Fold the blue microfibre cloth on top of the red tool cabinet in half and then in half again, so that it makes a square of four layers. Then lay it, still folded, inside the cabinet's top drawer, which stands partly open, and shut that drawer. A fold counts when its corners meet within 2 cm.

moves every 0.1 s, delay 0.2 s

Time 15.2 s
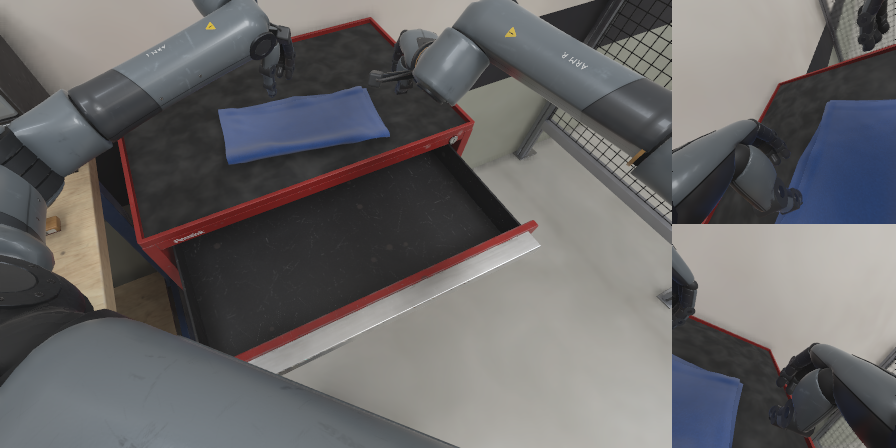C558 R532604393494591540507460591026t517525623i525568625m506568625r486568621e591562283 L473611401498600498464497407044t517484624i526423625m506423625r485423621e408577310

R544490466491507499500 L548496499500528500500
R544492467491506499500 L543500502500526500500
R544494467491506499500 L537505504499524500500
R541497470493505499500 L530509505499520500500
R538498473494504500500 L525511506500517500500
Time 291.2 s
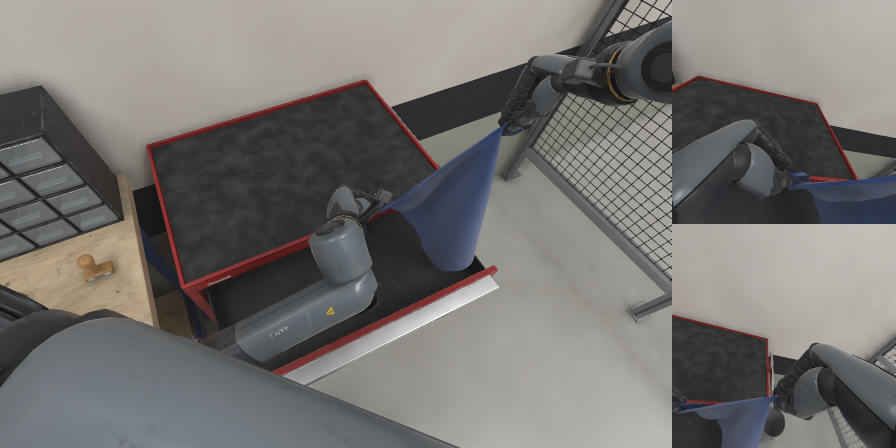C558 R565593351478597507498493600000t516540624i524551625m506551626r487548621e618525249 L518644349565564540562485423000t514460624i524450625m506452625r487452621e431623256

L502505500
R500497500 L500503500
R501498500
hold
hold
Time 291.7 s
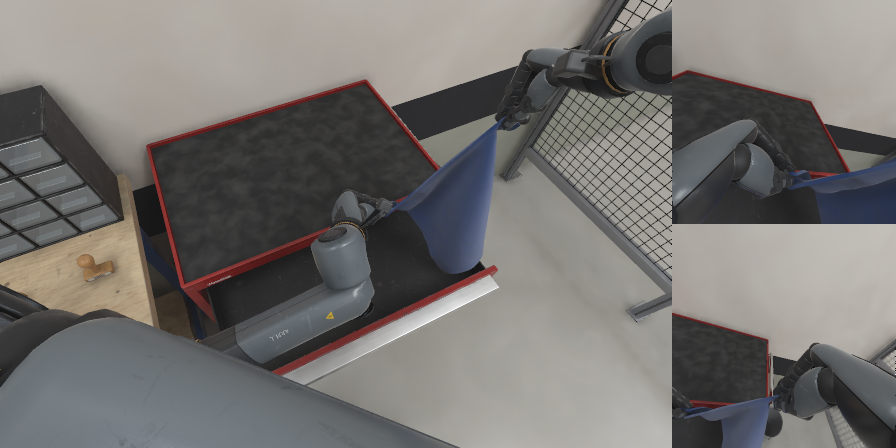C558 R563591351480598506497493600000t516540624i524551625m506551626r487548621e617523250 L520647349568561540559485421000t514460624i524450625m506452625r487452621e431623257

hold
hold
hold
hold
hold
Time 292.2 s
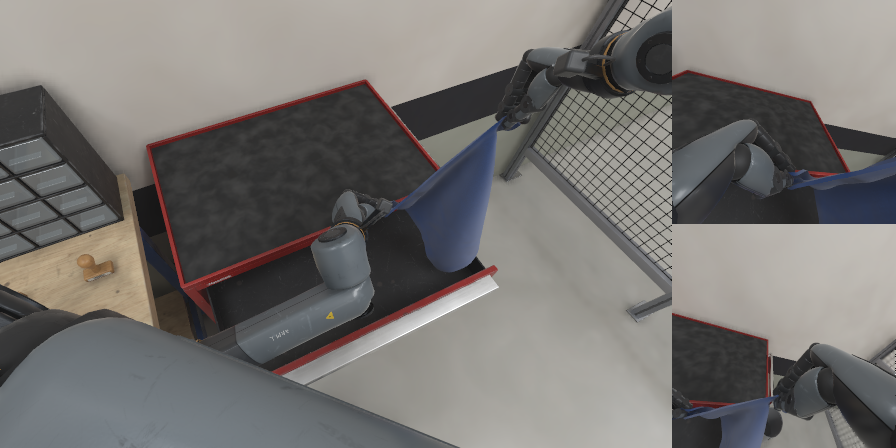C558 R563591351480598507497493600000t516540624i524551625m506551626r487548621e617523250 L520647349568561540559485421000t514460624i524450625m506452625r487452621e431623257

hold
hold
hold
hold
hold
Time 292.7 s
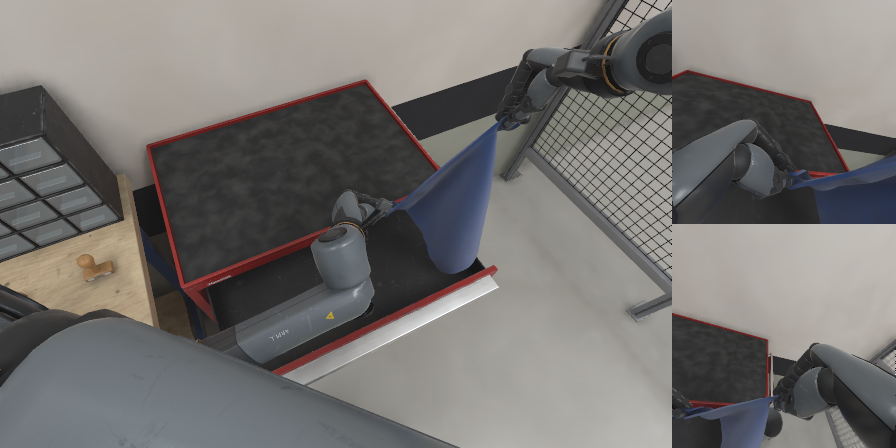C558 R563591351480598507497493600000t516540624i524551625m506551626r487548621e617523250 L520647349568561540559485421000t514460624i524450625m506452625r487452621e431623257

hold
hold
hold
hold
hold
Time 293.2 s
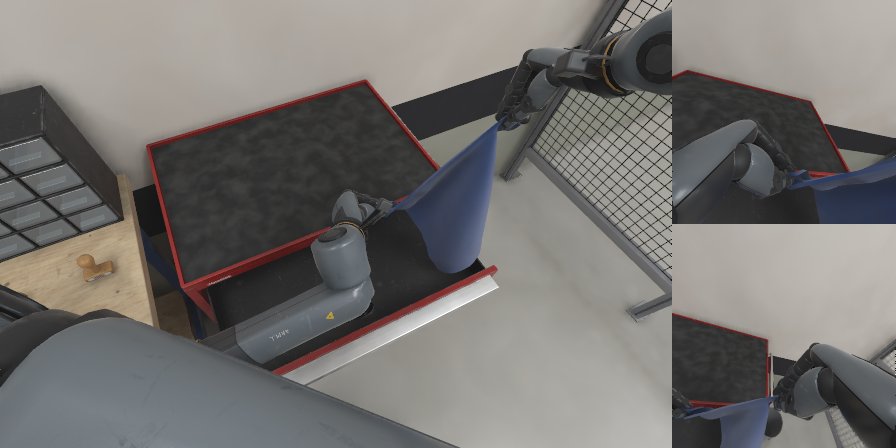C558 R563591351480598507497493600000t516540624i524551625m506551626r487548621e617523250 L520647349568561540559485421000t514460624i524450625m506452625r487452621e431623257

hold
hold
hold
hold
hold
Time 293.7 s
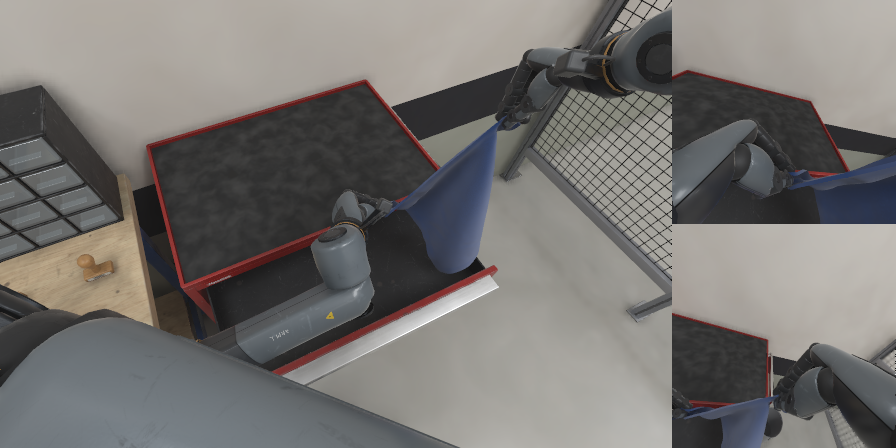C558 R563591351480598507498493600000t516540624i524551625m506551626r487548621e617523250 L520647349568561540559485421000t514460624i524450625m506452625r487452621e431623257

hold
hold
hold
hold
hold
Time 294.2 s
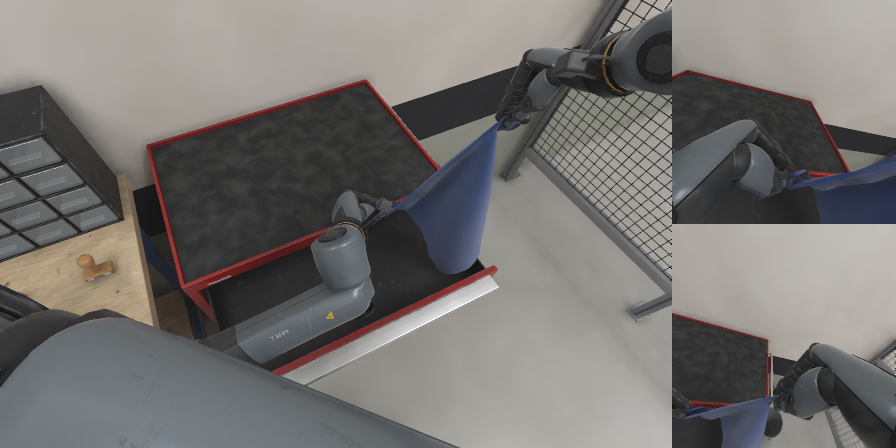C558 R563591351480598507497493600000t516540624i524551625m506551626r487548621e617523250 L520647349568561540559485421000t514460624i524450625m506452625r487452621e431623257

hold
hold
hold
hold
hold
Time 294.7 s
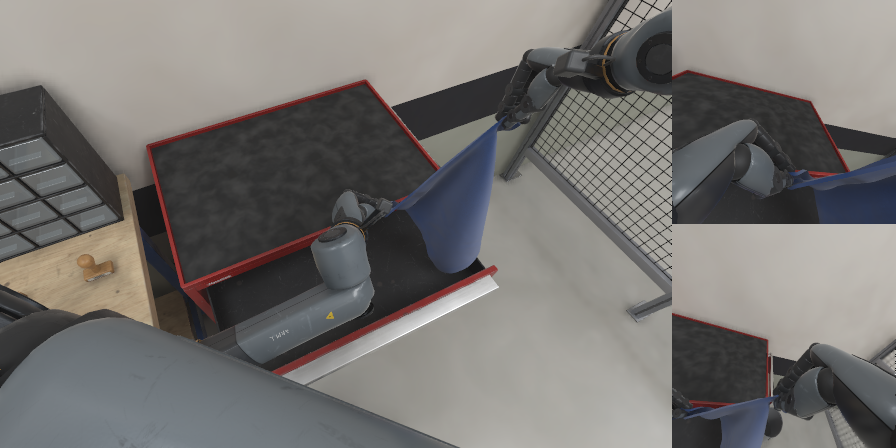C558 R563591351480598507497493600000t516540624i524551625m506551626r487548621e617523250 L520647349568561540559485421000t514460624i524450625m506452625r487452621e431623257

hold
hold
hold
hold
hold
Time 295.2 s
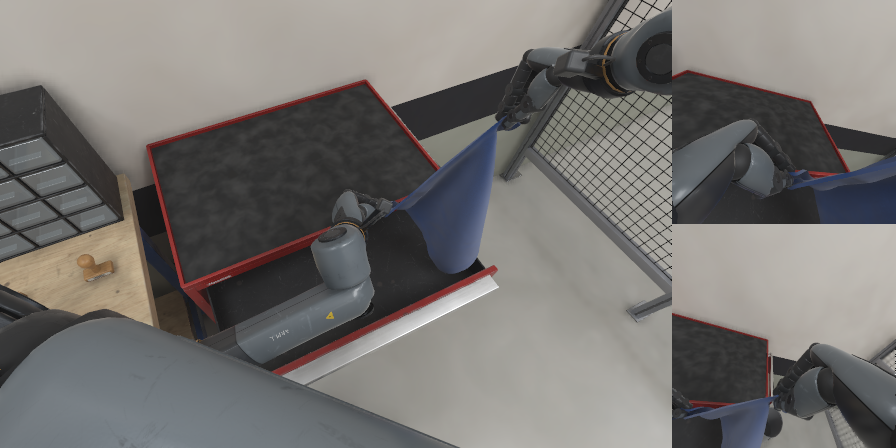C558 R563591351480598507497493600000t516540624i524551625m506551626r487548621e617523250 L520647349568561540559485421000t514460624i524450625m506452625r487452621e431623257

hold
hold
hold
L505504504501501500500
L511507507502503500500
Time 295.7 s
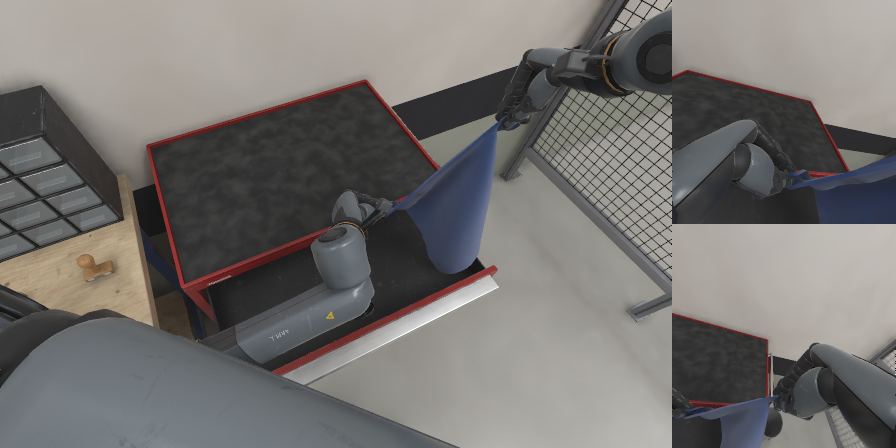C558 R563591351480598507497493600000t516540624i524551625m506551626r487548621e617523250 L520647349568561540559485421000t514460624i524450625m506452625r487452621e431623257

L514509508503504501500
L514510508503504501500
L515509508503504500500
L514509508503504500500
L514510508502504500500
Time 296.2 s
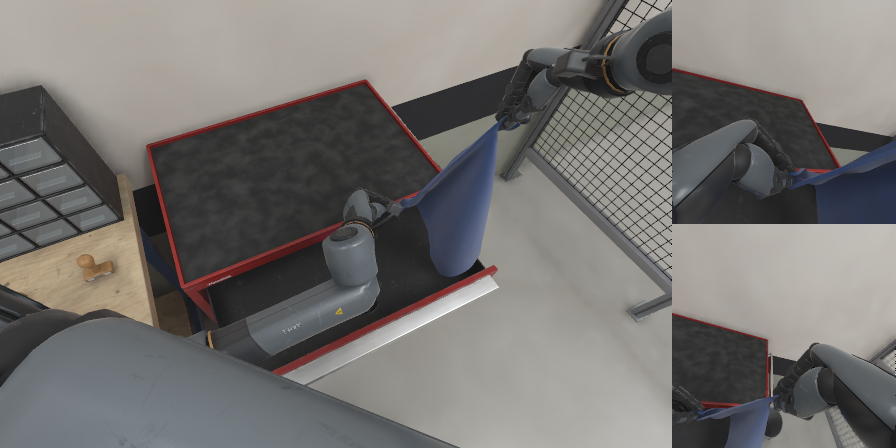C558 R563591351480598507498493600000t516540624i524551625m506551626r487548621e617523250 L527651352571559538554489417000t514460624i524450625m506452625r487452621e434623260

L514510507502503500500
L512509507502503501500e507499511
L509508505502503501500e504499510
L505505503
hold
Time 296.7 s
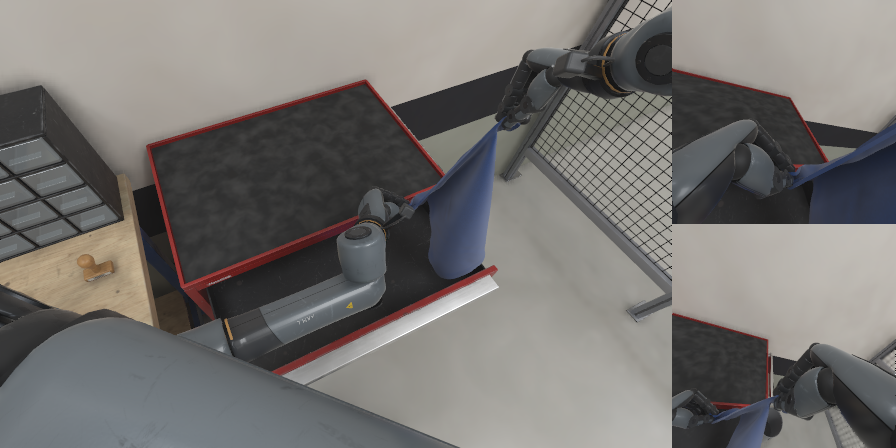C558 R563591351480598507498493600000t516540624i524551625m506551626r487548621e617524250 L535655356574557536548492413000t514460624i524450625m506452625r487452621e438624266

hold
hold
L498502501
L500500500500500500500
hold
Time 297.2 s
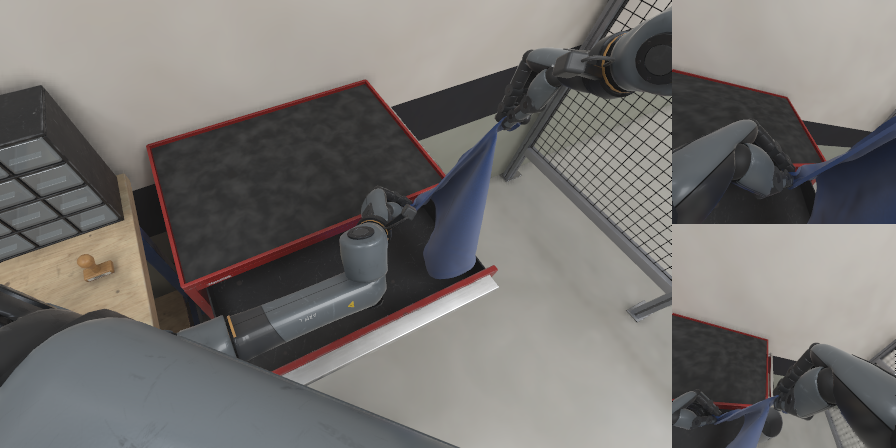C558 R563591351480598507497493600000t516540624i524551625m506551626r487548621e617524250 L536655357574557535548493412000t514460624i524450625m506452625r487452621e439624267

hold
hold
hold
Lt506473487i499514493m500505496r500495501
Lt503496497i501495499m500488500r499484501
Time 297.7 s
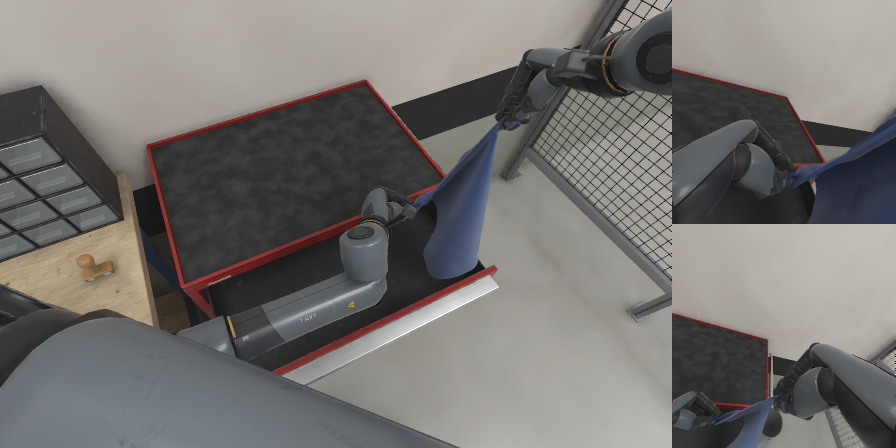C558 R563591351480598507497493600000t516540624i524551625m506551626r487548621e617524250 L536654356575556535547492412000t514460624i524450625m506452625r487452621e439624267

Lt502517500i502479500m500480500r498475500
Lt502522500i502479500m500478500r498481500
Lt500525500i502479499m500482499r499491499
Lt500511500i501490500m500491500r499494499
Lt500503500i500497500
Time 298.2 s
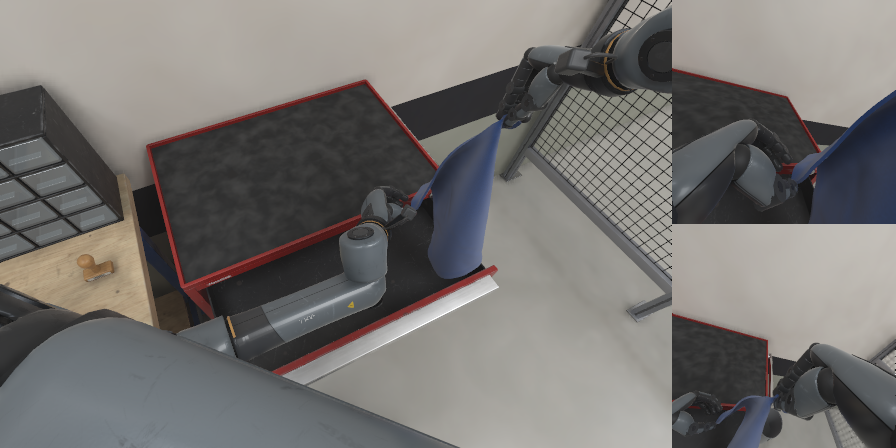C558 R563590351480598507498493600000t516540624i524551625m506551626r487548621e617523250 L536655356574557535547492412029t517476623i526431625m506431625r485429622e439624267

hold
hold
Lt500499500
hold
hold
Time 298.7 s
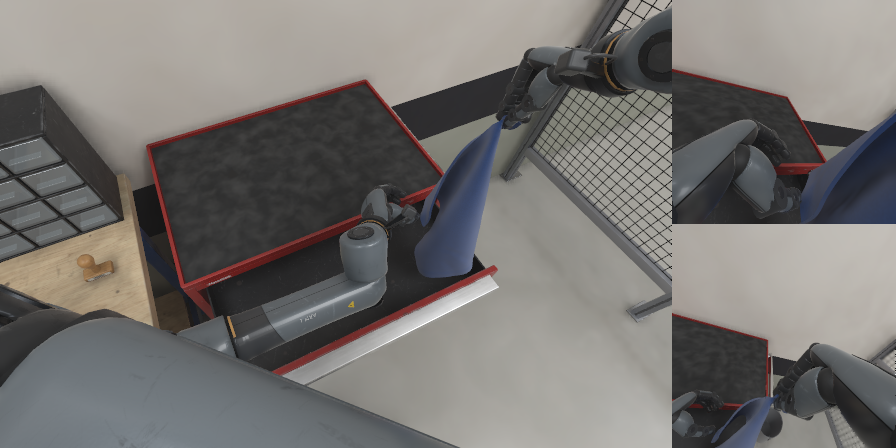C558 R563590351480598507498493600000t516540624i524551625m506551626r487548621e617523250 L536655357574557535547492412041t517482623i526425625m506425625r485425621e439624267

L494499498500500501500
L486499496
L480498494
L479496492
L479495493502504502500
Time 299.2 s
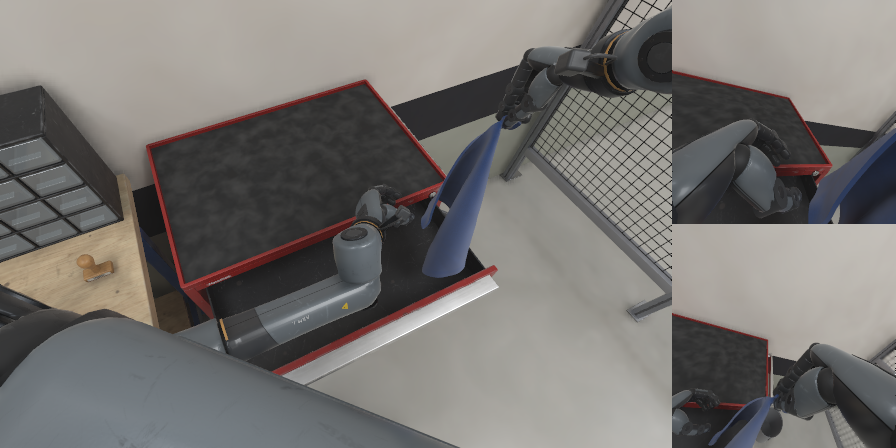C558 R563591351480598506497493600000t516540624i524551625m506551626r487548621e617523250 L532655355574558535548493412041t517482623i526425625m506425625r485425621e436623266

L480495495505510504500e469490503
L481495496506513504500
L481496496505514504500
L481496496505514505500
L481495496506514505500
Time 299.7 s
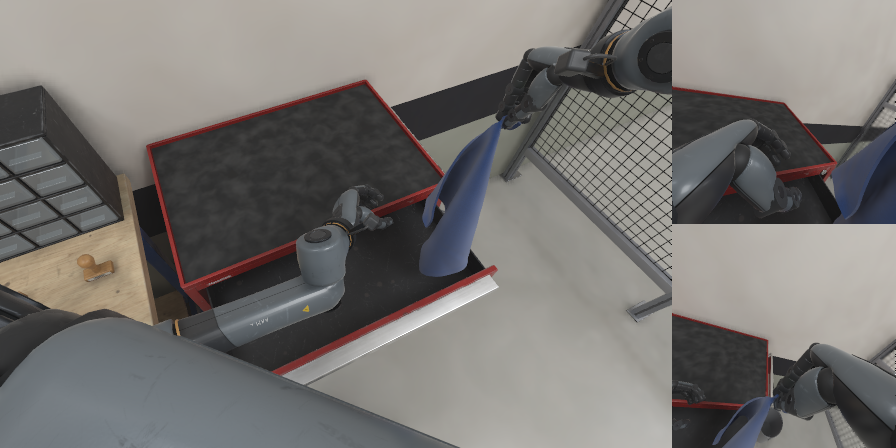C558 R563591351480598507497493600000t516540624i524551625m506551626r487548621e617524250 L521652352575559529535501406041t517482623i526425625m506425625r485425621e422620264

L481495496506514505500
L482496496505513505500
L488497498504509503500
hold
L500500500500501500500
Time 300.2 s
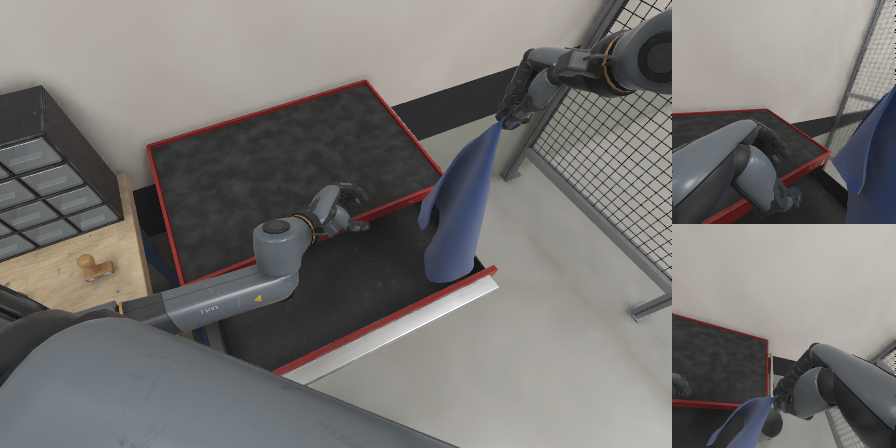C558 R563591351480598507497493600000t516540624i524551625m506551626r487548621e617524250 L511650349575565516510513401041t517482623i526425625m506425625r485425621e406610267

hold
hold
hold
hold
hold
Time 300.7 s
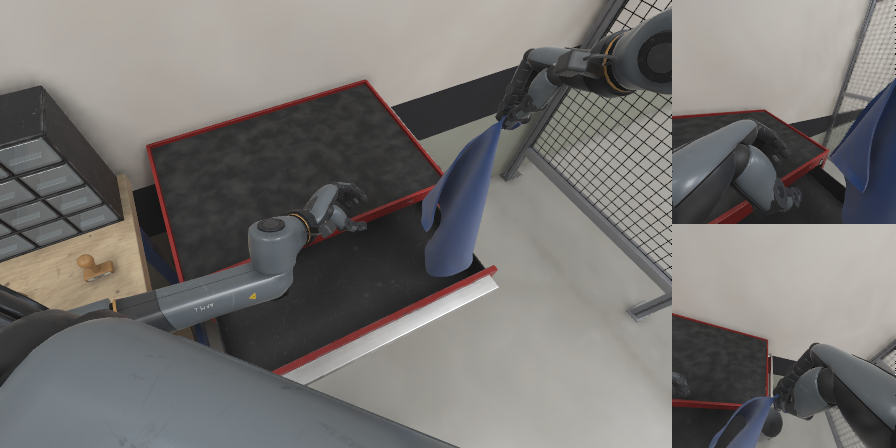C558 R563591351480598507498493600000t516540624i524551625m506551626r487548621e617524250 L511650349575565515508514401041t517482623i526425625m506425625r485425621e405609268

hold
hold
hold
hold
hold
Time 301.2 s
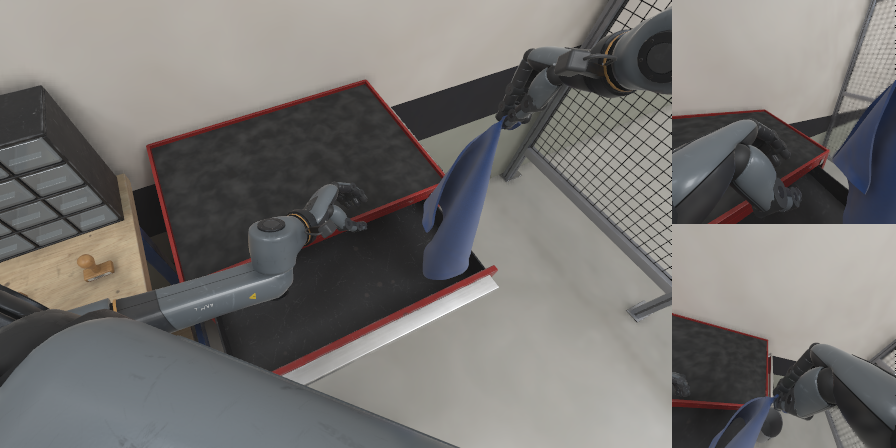C558 R563591351480598507497493600000t516540624i524551625m506551626r487548621e617524250 L511650349575565515508514401041t517482623i526425625m506425625r485425621e405609268

hold
hold
hold
hold
hold
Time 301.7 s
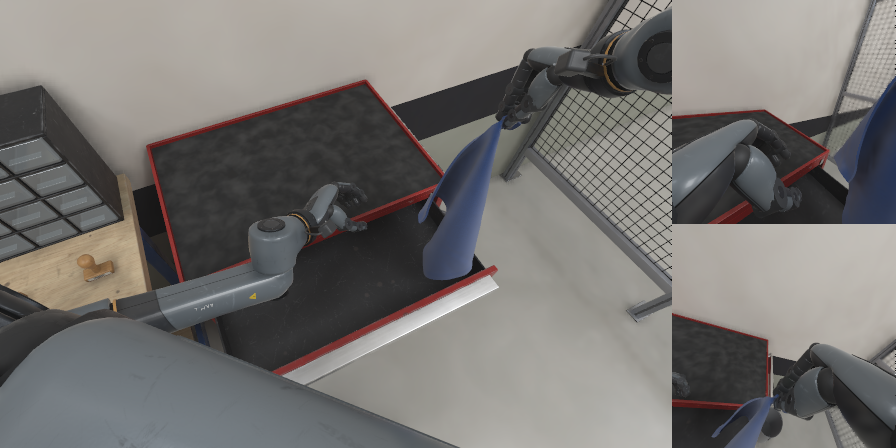C558 R563591351480598507497493600000t516540624i524551625m506551626r487548621e617524250 L511650349575565515508514401041t517482623i526425625m506425625r485425621e405609268

hold
hold
hold
hold
hold
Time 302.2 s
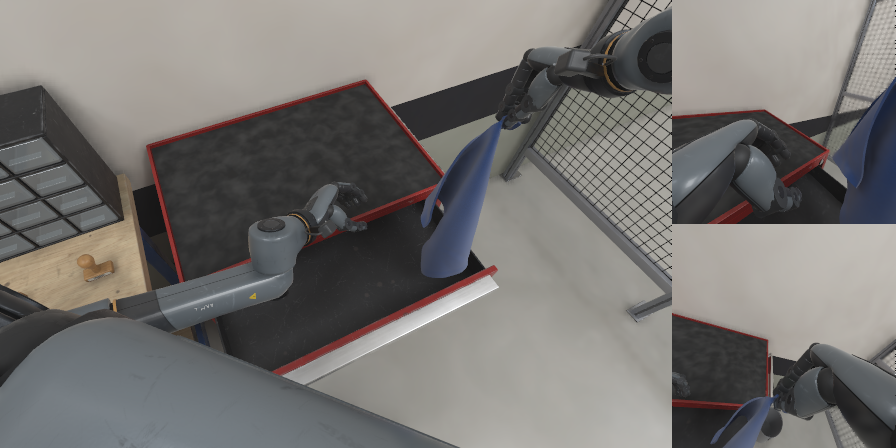C558 R563591351480598507497493600000t516540624i524551625m506551626r487548621e617524250 L511650349575565515508514401041t517482623i526425625m506425625r485425621e405609268

hold
hold
hold
hold
hold
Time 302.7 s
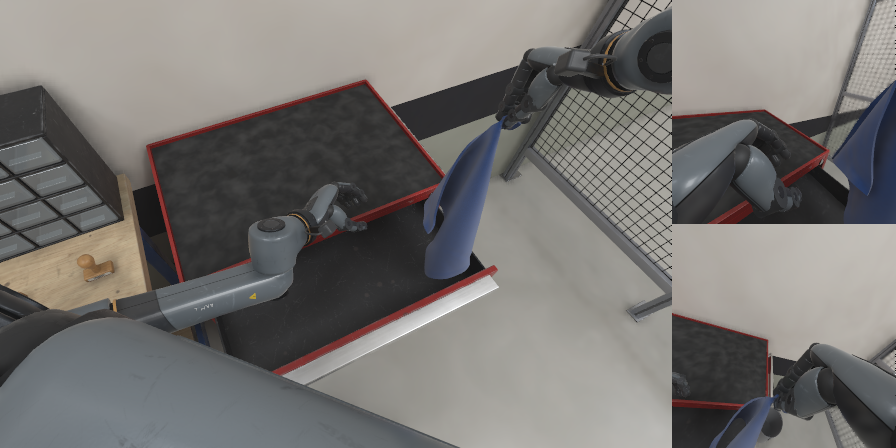C558 R563591351480598507497493600000t516540624i524551625m506551626r487548621e617524250 L511650349575565515508514401041t517482623i526425625m506425625r485425621e405609268

hold
hold
hold
hold
hold
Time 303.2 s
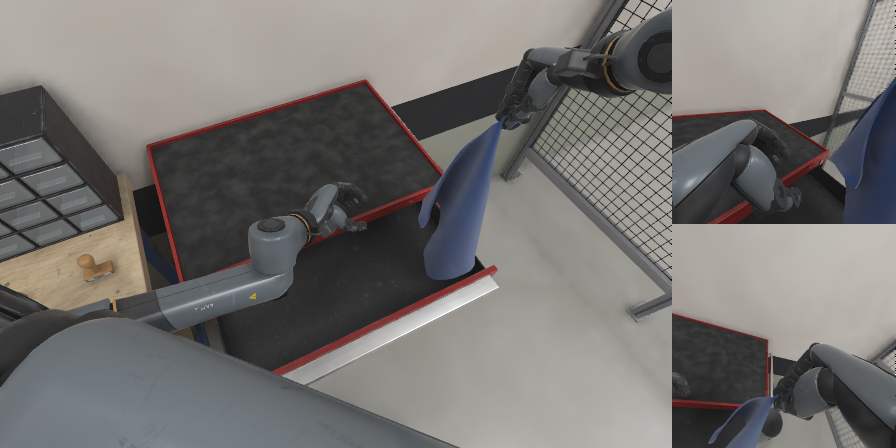C558 R563591351480598507497493600000t516540624i524551625m506551626r487548621e617524250 L511650349575565515508514401041t517482623i526425625m506425625r485425621e405609268

hold
hold
hold
hold
hold
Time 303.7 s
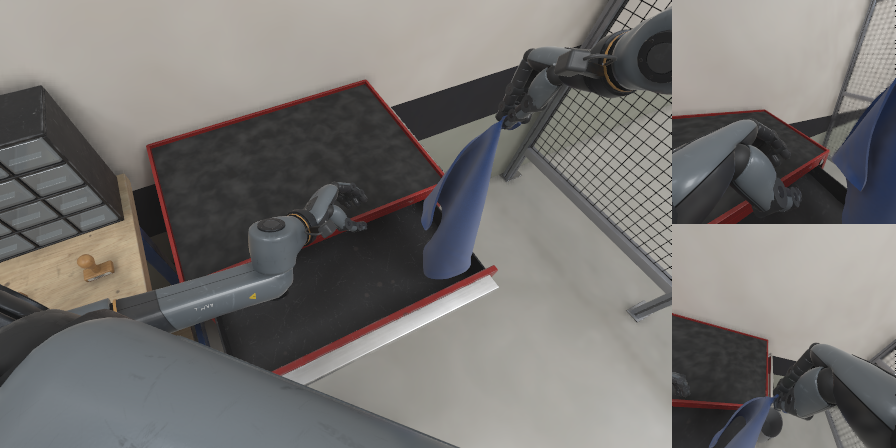C558 R563591351480598507497493600000t516540624i524551625m506551626r487548621e617524250 L511650349575565515508514401041t517482623i526425625m506425625r485425621e405609268

hold
hold
hold
hold
hold
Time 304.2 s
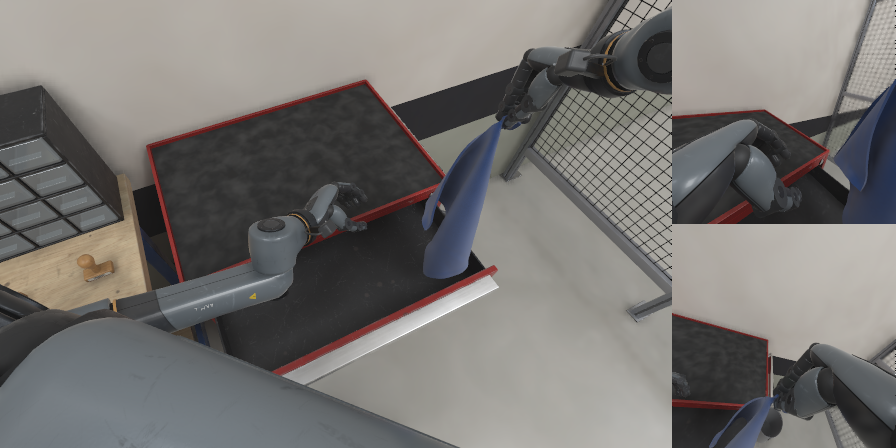C558 R563591351480598507497493600000t516540624i524551625m506551626r487548621e617524250 L511650349575565515508514401041t517482623i526425625m506425625r485425621e405609268

hold
hold
hold
hold
hold
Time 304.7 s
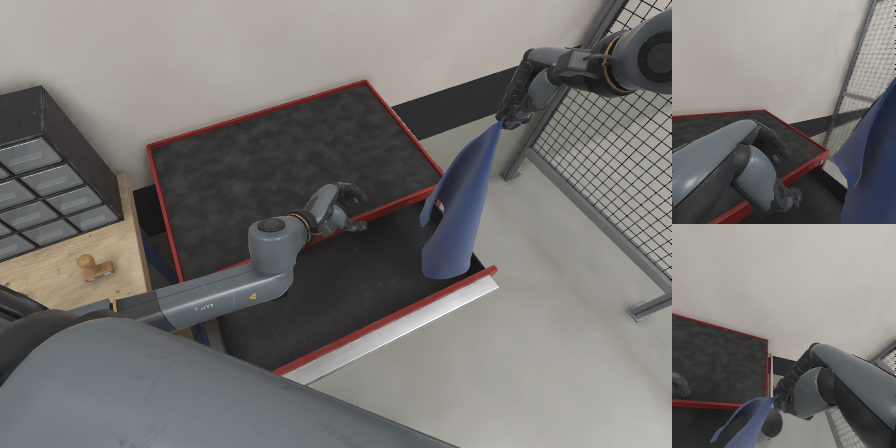C558 R563591351480598507497493600000t516540624i524551625m506551626r487548621e617524250 L511650349575565515508514401041t517482623i526425625m506425625r485425621e405609268

hold
hold
hold
hold
hold
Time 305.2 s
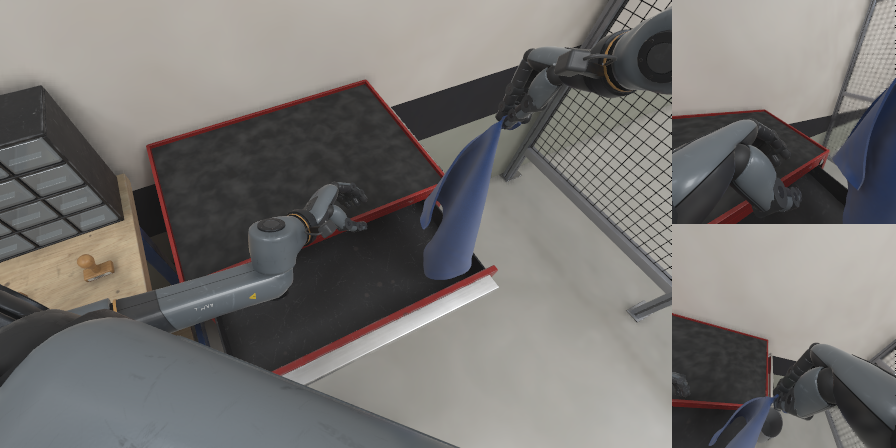C558 R563591351480598507497493600000t516540624i524551625m506551626r487548621e617524250 L511650349575565515508514401041t517482623i526425625m506425625r485425621e405609268

hold
hold
hold
R500500500500502500500 L504500499500496499500i500501500m500502500r500501500e504504499
R500500499500505500500 L509500498499493498500t500498500m500501500r500502500e511510495
R499500499500507500500 L511500498499492498500t500491499i500505499m500503499
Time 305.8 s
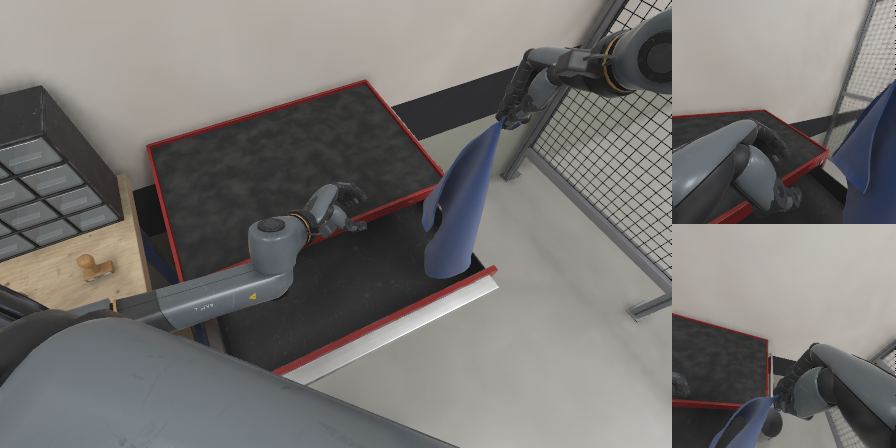C558 R563591351480598507497493600000t516540624i524551625m506551626r487548621e617524250 L511650349575565515508514401041t517482623i526425625m506425625r485425621e405609268

R500499499500507500500 L511500497499492498500t500498500i500501500m500501500
R500500499500507499500 L512500497499491498500t500493499i500504499m500503499
R500499499500507499500 L512499497499491498500t500503501i500499501m500500501
R499499500500507500500 L511499497499491498500
R499500500500507500500 L511500498498491499500
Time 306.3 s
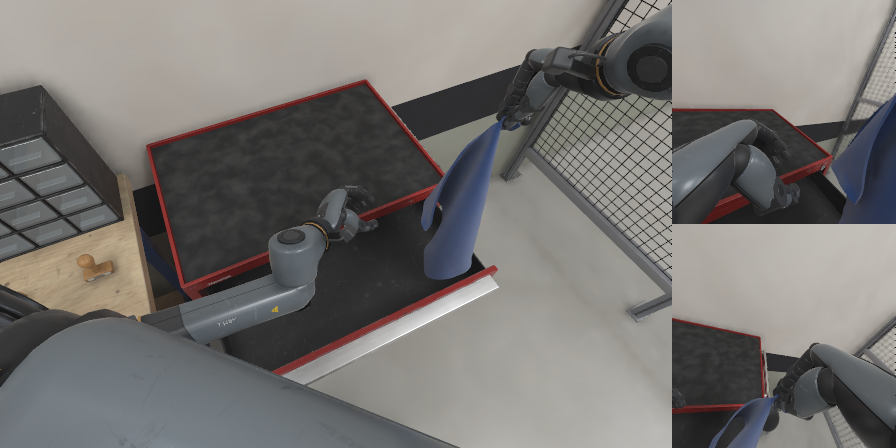C558 R563591351481598509509493599000t516540624i524551625m506551626r487548621e615520251 L516650349574562525523512403033t517477623i526428624m506427624r485426621e413615263

R500500499500507500500 L512501498498491499500
R500500499500507500500 L512500497499492498500e519508495
R500500500500507499500 L512500497499492498500
R499500500500507499500 L512500497499491498500
R499500499500507500500 L512500497499491498500
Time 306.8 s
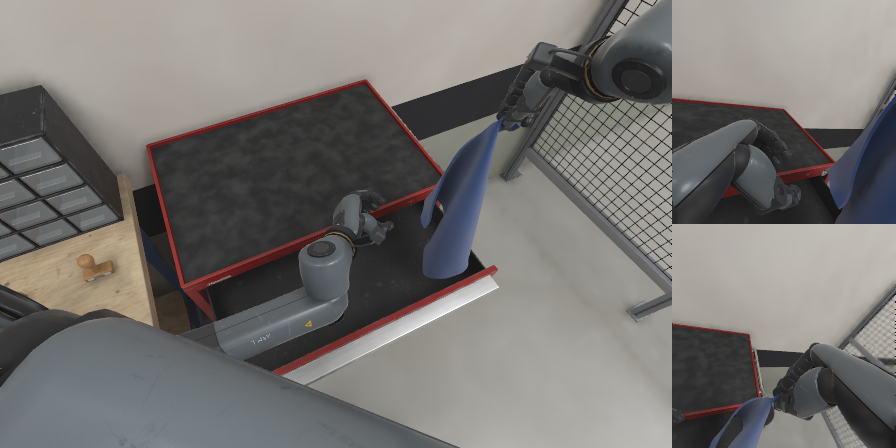C558 R563590351482598512522493597000t516540624i524551625m506551626r487548621e614518251 L523650348571561535539508408036t517479624i526427625m506427625r485426621e424621259

R500499499500507500500 L512499497499491498500
R500499500500507500500 L512499498499491498500
R500499500500507500500 L512500498499491498500
R500500500500507499500 L512500498499492498500e518503502
R500500499500507499500 L512500497499492498500e516502506
